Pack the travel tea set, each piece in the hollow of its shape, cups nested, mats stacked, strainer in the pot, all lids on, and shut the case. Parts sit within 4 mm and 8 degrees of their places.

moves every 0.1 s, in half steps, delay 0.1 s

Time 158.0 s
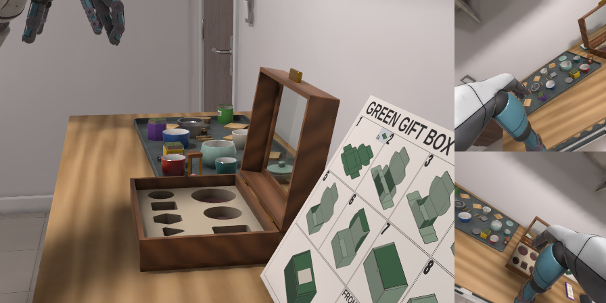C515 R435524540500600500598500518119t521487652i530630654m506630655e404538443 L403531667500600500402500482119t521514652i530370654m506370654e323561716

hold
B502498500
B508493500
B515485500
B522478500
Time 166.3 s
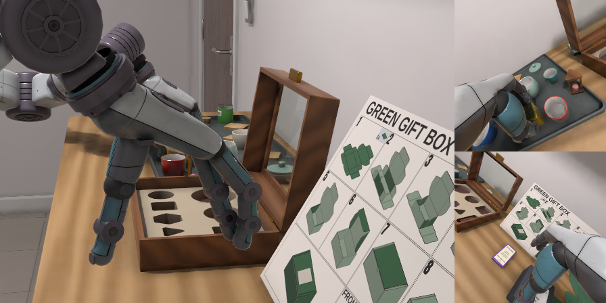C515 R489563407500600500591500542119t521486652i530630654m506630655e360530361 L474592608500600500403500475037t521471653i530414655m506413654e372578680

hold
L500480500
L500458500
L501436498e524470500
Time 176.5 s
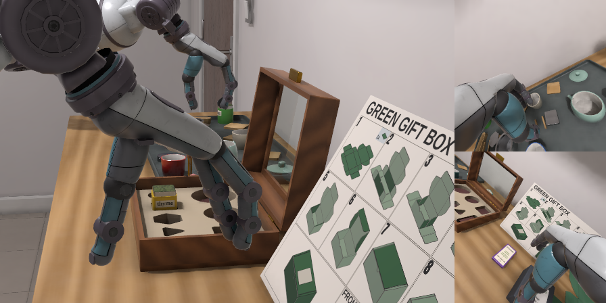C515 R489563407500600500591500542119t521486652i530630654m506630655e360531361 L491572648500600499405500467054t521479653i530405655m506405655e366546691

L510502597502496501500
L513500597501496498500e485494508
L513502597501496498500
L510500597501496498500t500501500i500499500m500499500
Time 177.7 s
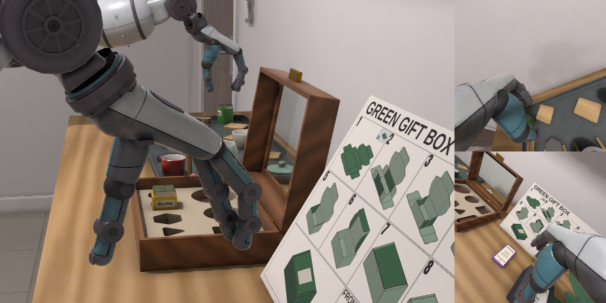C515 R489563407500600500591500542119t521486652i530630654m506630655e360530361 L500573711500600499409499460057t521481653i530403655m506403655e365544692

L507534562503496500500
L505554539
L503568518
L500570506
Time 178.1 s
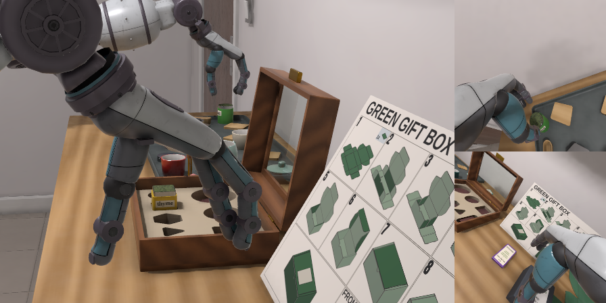C515 R489563407500600500591500542119t521486652i530630654m506630655e360531361 L502580725499600499409499458058t521481653i530403655m506402655e368545690

L500556500
L501538498
L501520498
L500506500
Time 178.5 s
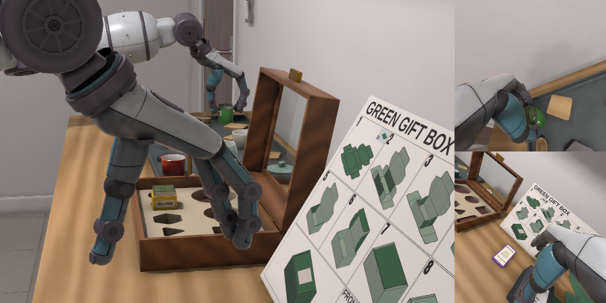C515 R489563407500600500591500542119t521486652i530630654m506630655e360531361 L502592726499600500410499457058t521481653i530403655m506402655e367550690

hold
hold
Lt500496500i500504500m500504500
Lt500493500i500507500m500507500
Lt500490500i500510500m500510500
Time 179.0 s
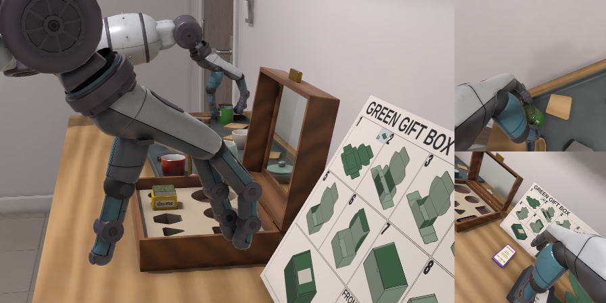C515 R489563407500600500591500542119t521486652i530630654m506630655e360531361 L502593726500600500410500457057t521481653i530404655m506403655e367550690

Lt500489500i500511500m500511500
Lt500490500i500506500m500507500
Lt500503500i500500499m500501500
Lt501496499i500505499m500501499
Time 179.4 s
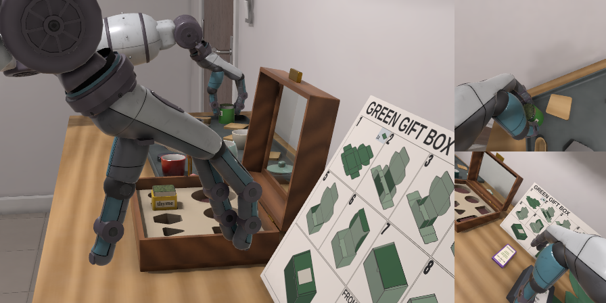C515 R489563407500600500591500542119t521486652i530630654m506630655e360531361 L502593726500600500410500457040t521473654i530412655m506414655e367550690

Lt501490497i500509498m500503498
Lt502484497i500511498m500504499
hold
Li499511498m500504499
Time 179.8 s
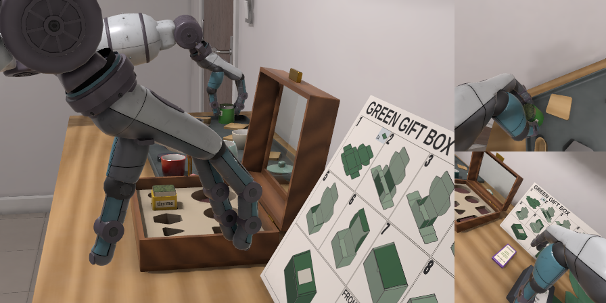C515 R489563407500600500591500542119t521486652i530630654m506630655e361531361 L502593726500600500410500457039t521473653i530413655m506415654e367550690

hold
hold
L500480500
L500454500e502478501
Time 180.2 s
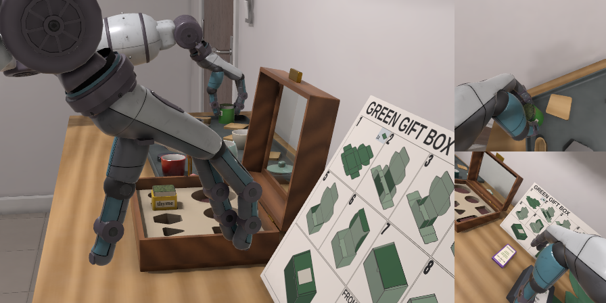C515 R489563407500600500591500542119t521486652i530630654m506630655e360531361 L502593726500600500409500457038t521472653i530413655m505415654e367550690

L500426500
L498414496
L497422479500502500500
L495440461500504500500
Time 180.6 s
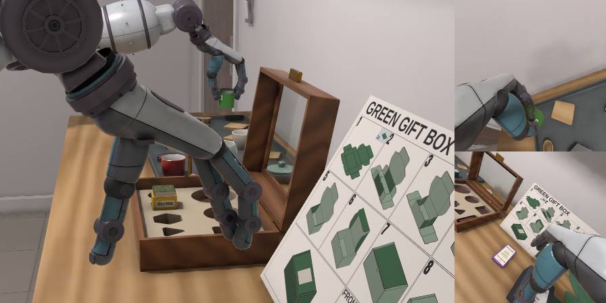C515 R489563407500600500591500542119t521486652i530630654m506630655e361531361 L502579726500600500410500457038t521472653i530413655m505415654e368545690

L492464437500508500500e481488510
L488484417500510500500
L484496406500510500500
L485500402499512502500
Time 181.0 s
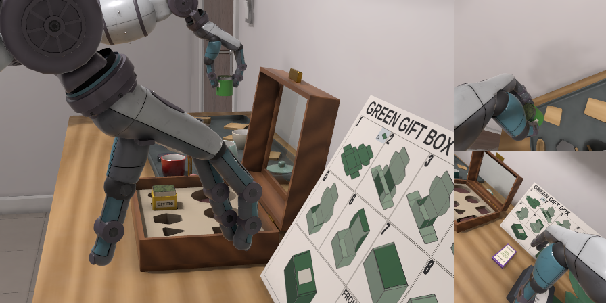C515 R489563407500600500591500542119t521486652i530630654m506630655e361531361 L500570713500600501407501462038t521472653i530413655m505415654e364543692

L485502402499512502500e483502507
L487504400499512502500
L487502400497512500500
L487502403497512500500
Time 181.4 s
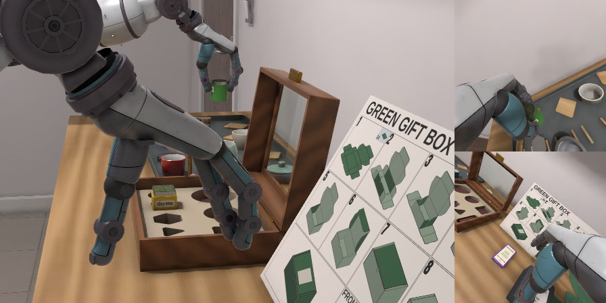C515 R489563407500600500591500542119t521486652i530630654m506630655e361531361 L496570692500600501405501470038t521472653i530413655m505415654e360544694

L485502402499512502500e500500500
L484504400497512503500
L485502402499512502500
L487502403499512502500
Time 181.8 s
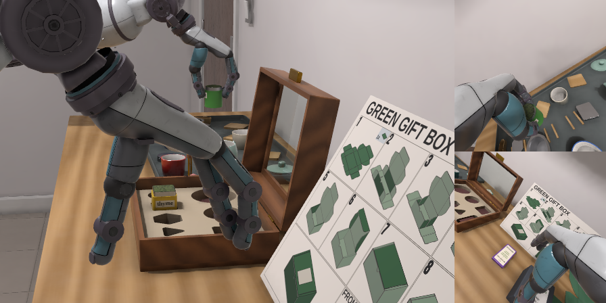C515 R489563407500600500591500542119t521486652i530630654m506630655e361531361 L493571670500600501402500479038t521472653i530413655m505415654e360545694

L485502402497512500500e512500495
L485502402497512500500
L485502402499512502500
L485504399499512502500
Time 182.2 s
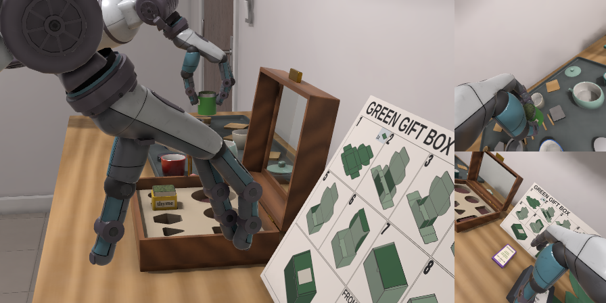C515 R489563407500600500591500542119t521486652i530630654m506630655e361531361 L489571649501600500401501487038t521472653i530413655m505415654e362545693

L487502400499512502500e528502487
L485500402499512502500
L487498403500512500500
L487502403500512500500
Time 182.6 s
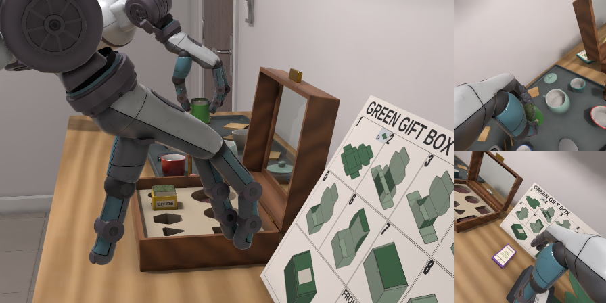C515 R489563407500600500591500542119t521486652i530630654m506630655e360530361 L486571627500600500400500496038t521472653i530413655m505415654e368546690

L487500403499512502500t501486497e540500479
L485500402499512502500
L485498402500510500500
L485502402499510502500
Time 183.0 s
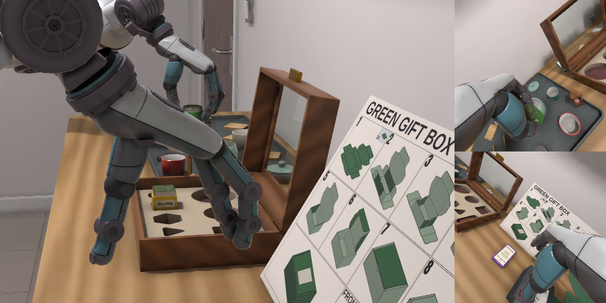C515 R489563407500600500591500542119t521486652i530630654m506630655e360530361 L483571606500600500400500505038t521472653i530413655m505415654e377547685

L487502400499512502500e549502469
L485502402500512500500
L485502402500512500500
L485502402497512500500e551502460
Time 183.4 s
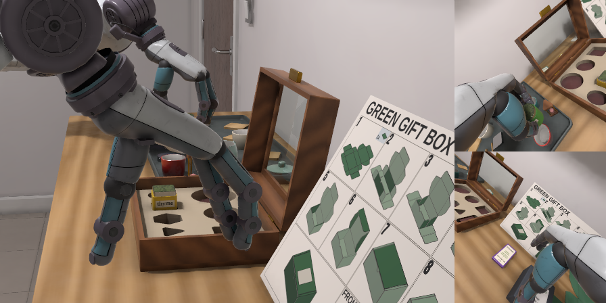C515 R489563407500600500591500542119t521486652i530630654m506630655e360530361 L479572584500600501401500513038t521472653i530413655m505415654e388548678

L485502402497512500500
L484500403500512500500
L485500402500512500500
L487502403500512500500e553500446
